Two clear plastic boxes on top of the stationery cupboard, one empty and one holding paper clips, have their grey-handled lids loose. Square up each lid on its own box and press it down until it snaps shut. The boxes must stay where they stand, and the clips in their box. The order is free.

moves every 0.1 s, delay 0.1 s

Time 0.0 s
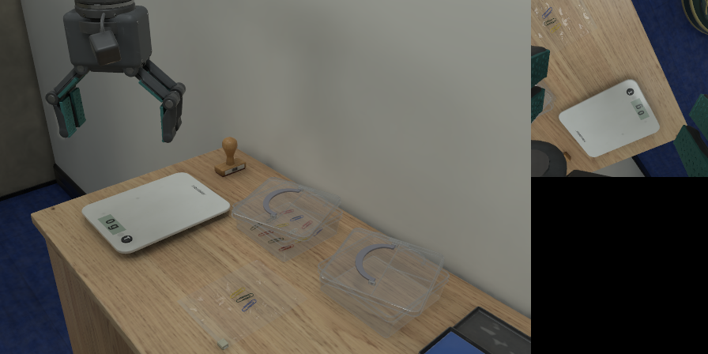C530 R452569398500600500400500509112e344464423

hold
R505503503500497500500
R515507509500492500500
R526512516500486500500
R535517522500481500500
R538520524500478500500
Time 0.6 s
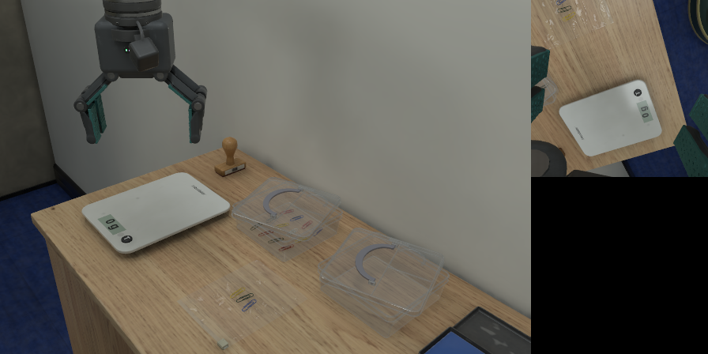C530 R460573403500600500400500493112e351464424

R540520523501477499500
R540519523501478499500e546501500
R540519523501478499500
R540519524501478499500
R540520524500478499500
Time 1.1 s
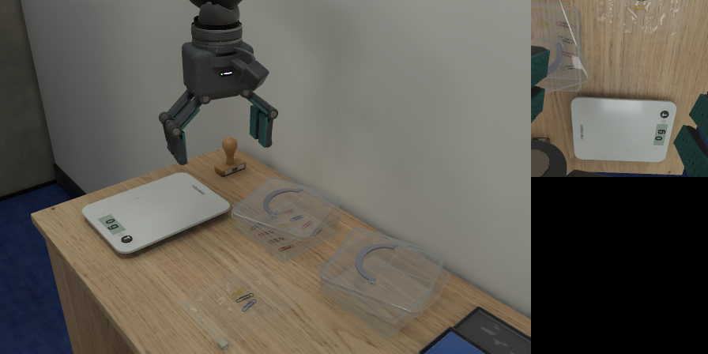C530 R483585416499600500412499452112e377466426

R539521523500478499500e543511499
R539522522501478499500
R535522519501479499500
R528522517501482499500
R521518514501486499500
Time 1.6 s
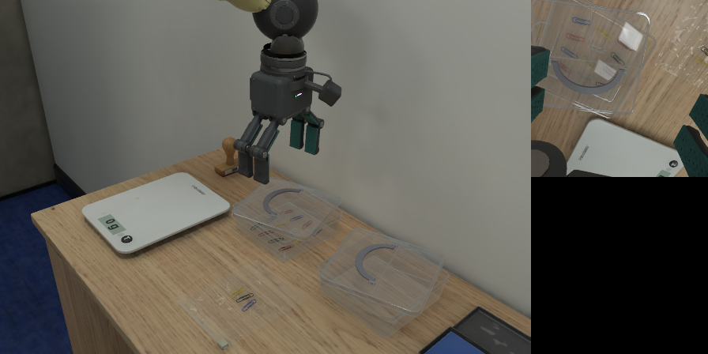C530 R503597428499600499439499421112e400473426

R515513510501490499500
R509506506501494499500
hold
R499500500
hold
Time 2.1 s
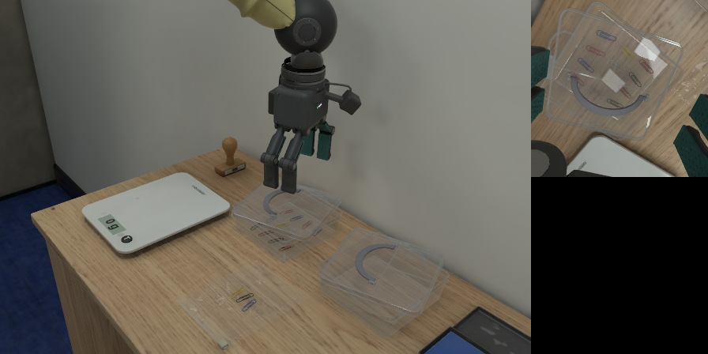C530 R509602432500600500450500413112e409478426

hold
R499504501
R498512503
R498519504e507509503
R499523505e509511503
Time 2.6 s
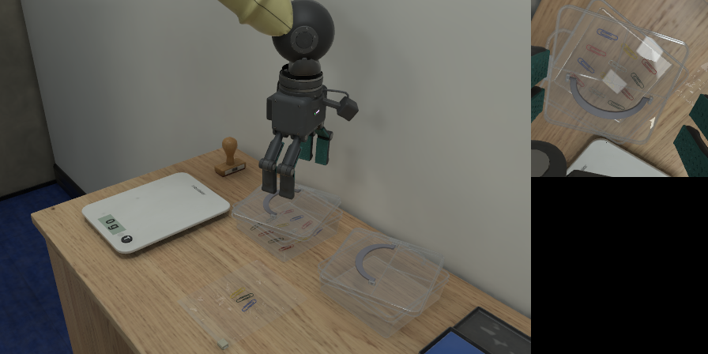C530 R509606433500600500450500413112e409479427

R499523504e508512504
R498520503500501500500
R499515502
R499511501
R499506500
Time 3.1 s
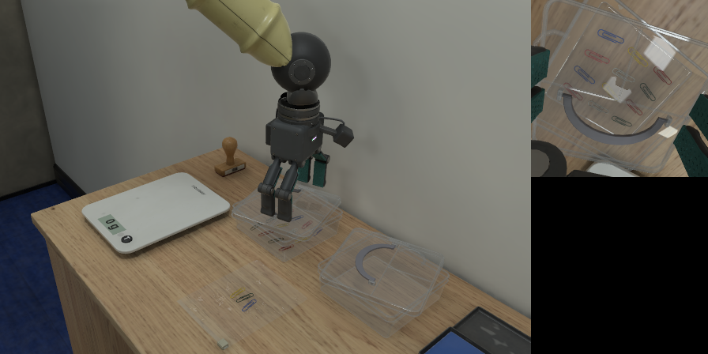C530 R508617435500600500449500414112e413486430

hold
R500499500
R500499500500500500479
hold
hold
hold
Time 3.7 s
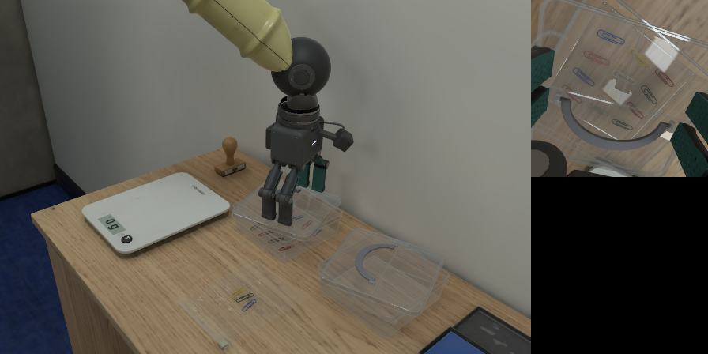C530 R509618435500600500449500414100e413487430

hold
hold
R499498499500507500500
R499497498500514500500
R498498498500516500500
R498499498500516500500e496503504
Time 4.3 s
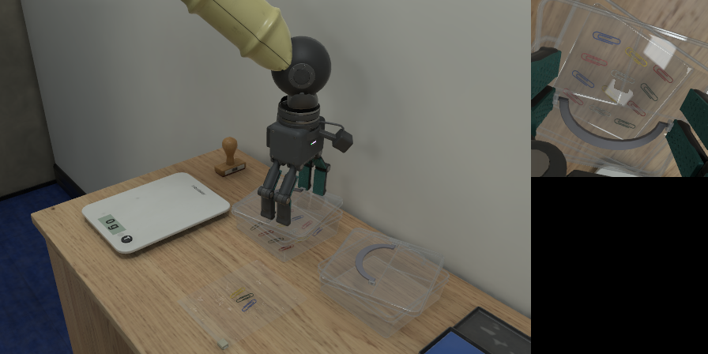C530 R508618435500600500440500420100e412488431

R498499498500514500500
R498500498500512500500
R498502499500507500500
R499503499
R500504499
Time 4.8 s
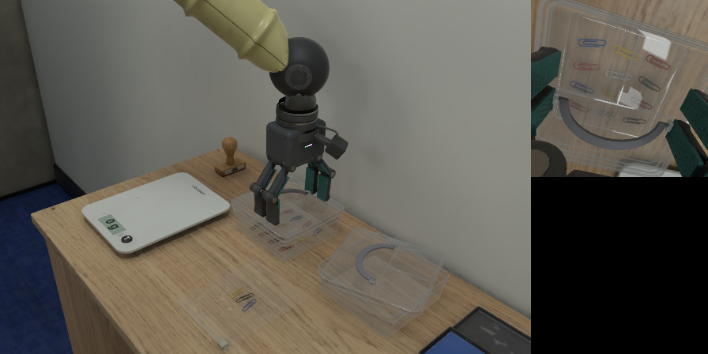C530 R508618434500600500423500436100e410490433

R499506500
R499507500
R499507500
R499507500
hold
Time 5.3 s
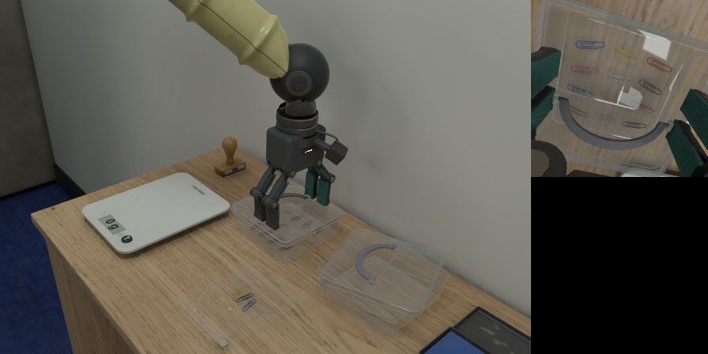C530 R508620434499600500423500436100e411491434

hold
R499503500
R499500500
R499497500
R499495500
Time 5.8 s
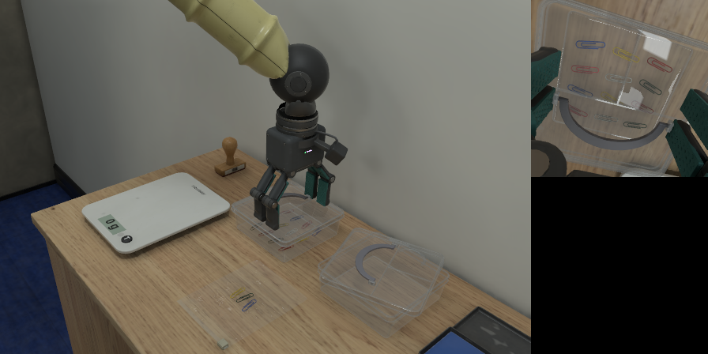C530 R508620434499600500423500436100e411491433

R500495500
hold
hold
hold
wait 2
R498498499
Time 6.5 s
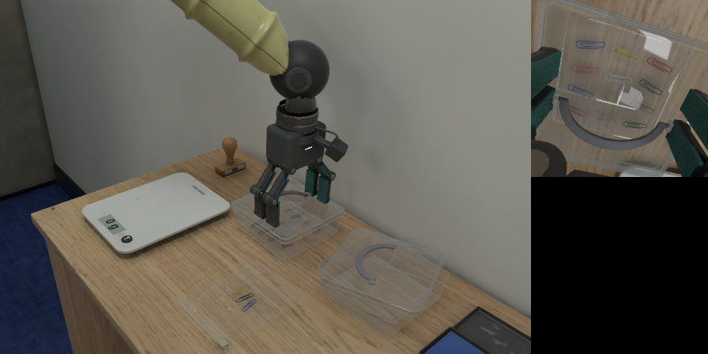C530 R508619434499600500423500436100e410491434

hold
hold
hold
hold
R499502500
R499504500500500500514
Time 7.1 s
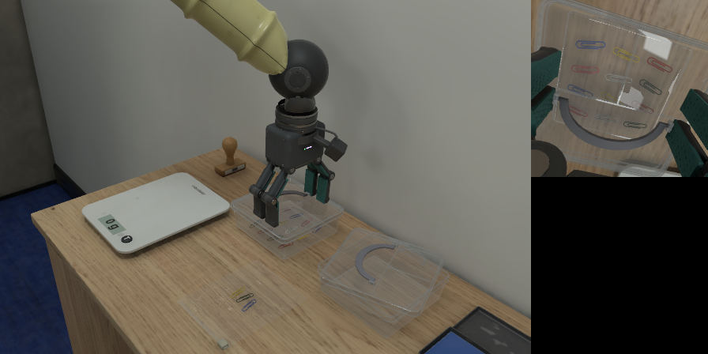C530 R507619434499600500423500436100e410490434

R499503500
hold
hold
hold
hold
R500488499
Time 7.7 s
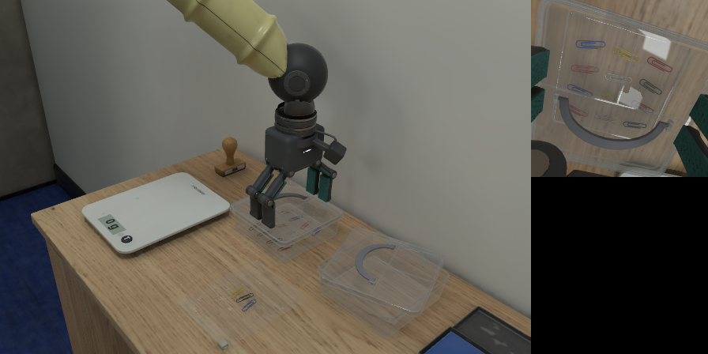C530 R507620434499600500423499436112e410491434

R502475498e495484493
R507466490500497499500
R515465480500493500500
R524475472500491500500
R530486466500491500500
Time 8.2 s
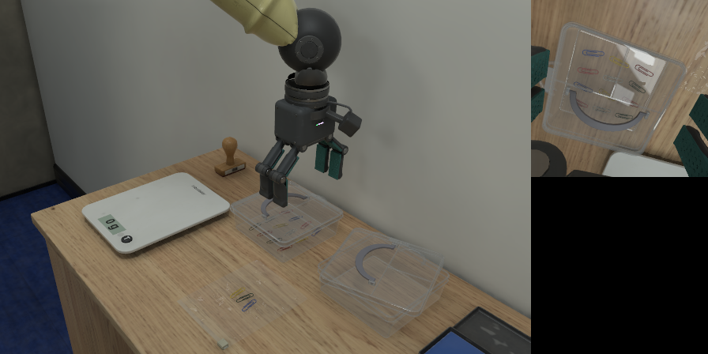C530 R512605428500600500428500431112e410483429

R532493463500491500500e534493477
R533495462500491500500e536494475
R533497461500491500500e535498476
R532498463500492500500e532500477
R529498468500493499500e528500479
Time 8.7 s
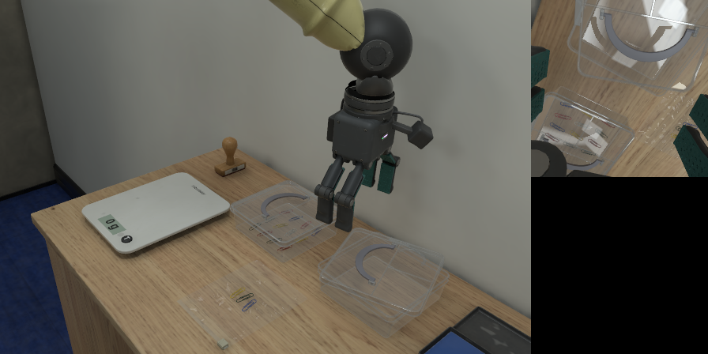C530 R531603407499600500441500419112e428479417

R524497473500494499500
R518497480500495499500
R512498486500496499500
R506499493
R501499498
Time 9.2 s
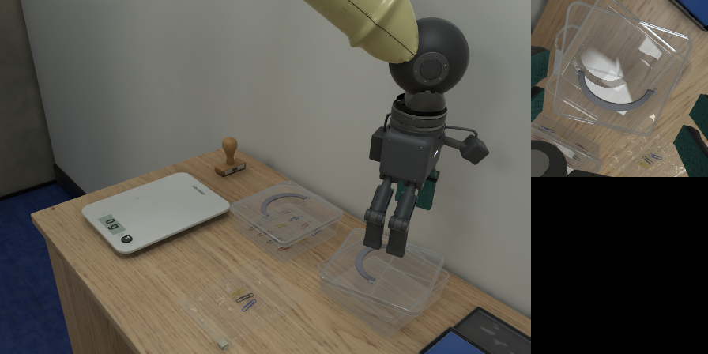C530 R542602395500600501450500414112e440480407

hold
hold
R499507500
R499516501
R500523502499500500500e508512502
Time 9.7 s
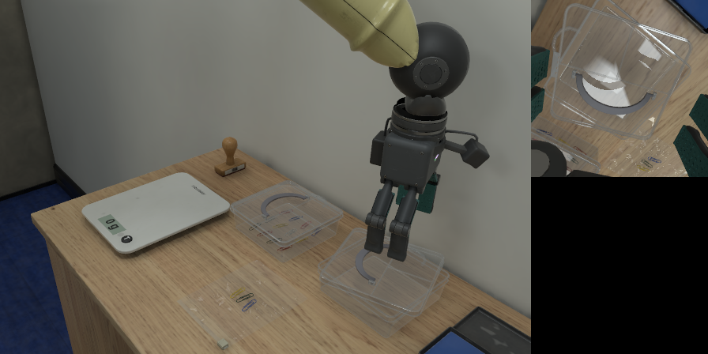C530 R542604395500600500450500414112e441481408

R499526502
R498523501
R498518501500500500500
R498512500
R499508499
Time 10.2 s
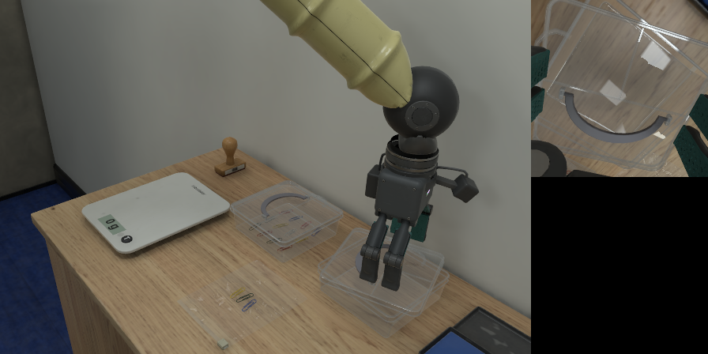C530 R541617396500600499450499414112e445488409

hold
hold
R499499501500500500479
hold
hold
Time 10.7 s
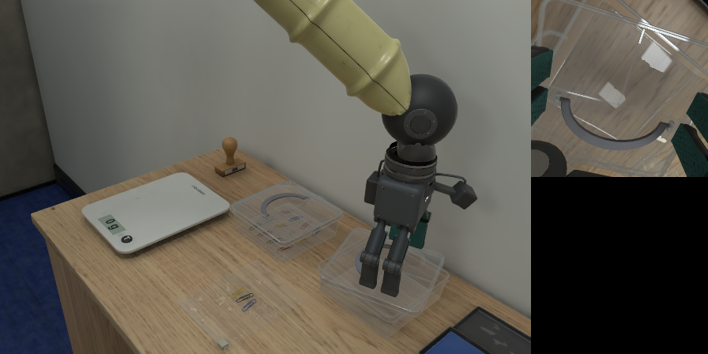C530 R541618396500600499450499414100e445489409

hold
hold
hold
R499498499500507500500
R499497498500514500500e497501504
R498497498500516499500
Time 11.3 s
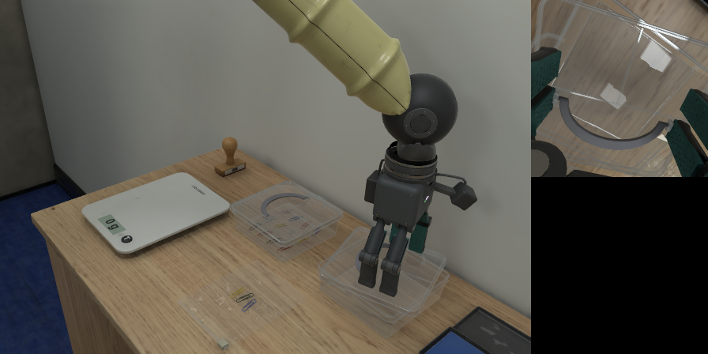C530 R541618396499600499443499418100e445489410

R498498497500516500500
R498499497500514500500
R498501498500512500500
R499502499500507500500
R499502500
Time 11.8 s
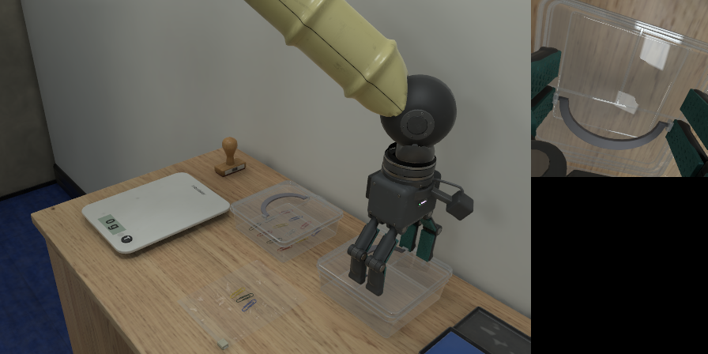C530 R541618394500600499423499436100e443492413

R499503500
R499505499
R499507499
R499507499
hold
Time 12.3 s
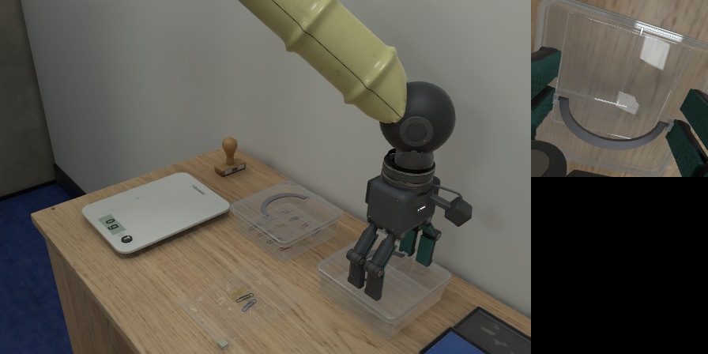C530 R541620394499600499423499436100e444493414

R499507499
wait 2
R499504500
R499500500e500498498
R499497500
R500495500
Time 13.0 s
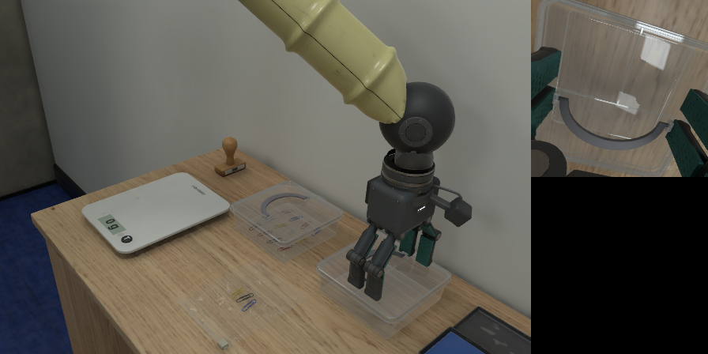C530 R541620394500600500423499436100e444493413

R500495500
R499497500
hold
hold
R499501500
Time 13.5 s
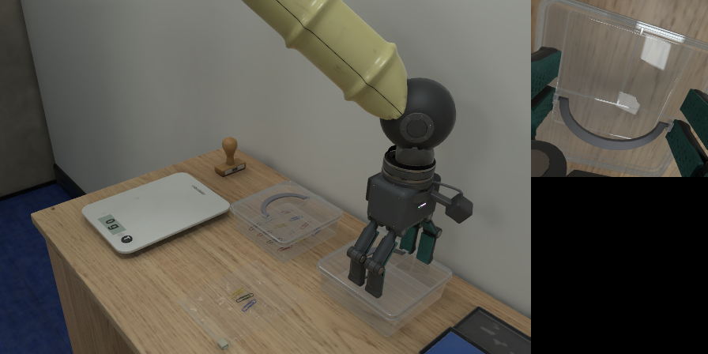C530 R541619394500600499423499436100e444492413

R499504500500500500514
hold
hold
hold
R499497500
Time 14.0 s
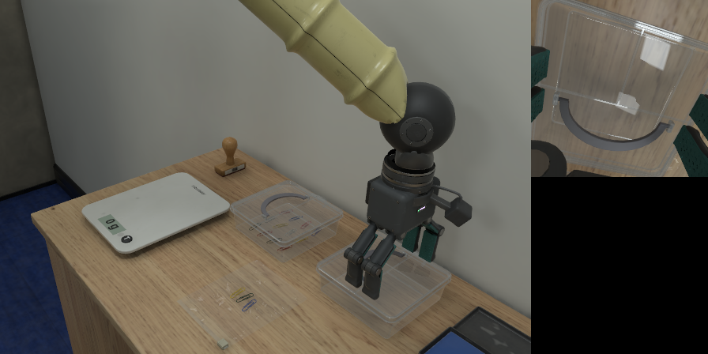C530 R541620394499600499423499436112e444493413

R499489500
R499479500
R496467500e488481498
R491459499
R485458496
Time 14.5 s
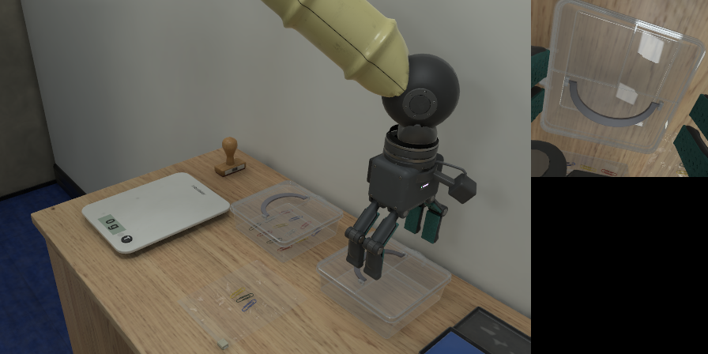C530 R540610395499600499423499436112e441488413

R479460493
R474463491500500500500e475472497
R472467489e475473496
R478474490e479480498
R486484493e485488499
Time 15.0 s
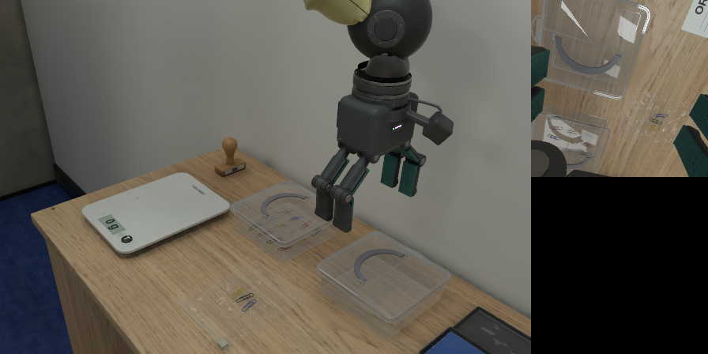C530 R527589390501600500423500436112e426473412

R493493496
hold
R499499500
hold
hold
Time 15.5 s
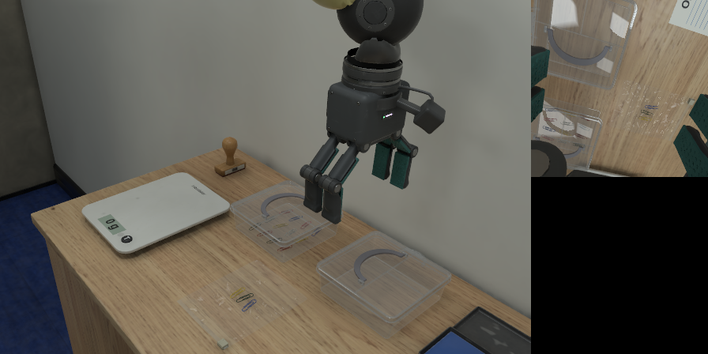C530 R525586388500600500423500436112e422469412

hold
hold
hold
hold
hold
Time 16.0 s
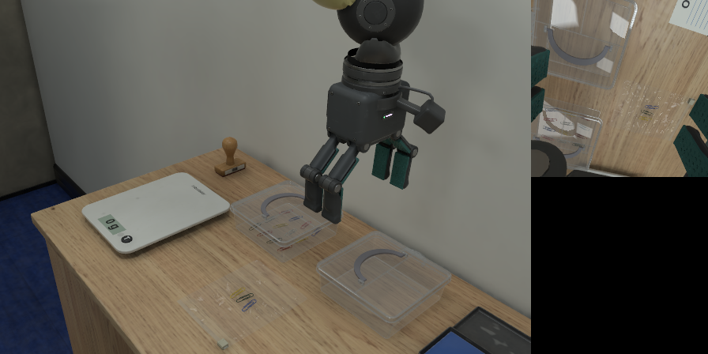C530 R525586389500600500423499436112e422469412

hold
hold
hold
hold
hold
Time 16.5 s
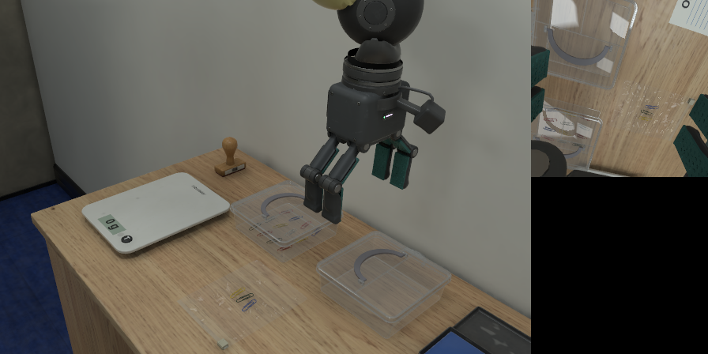C530 R525586389500600500423499436112e422469412

done
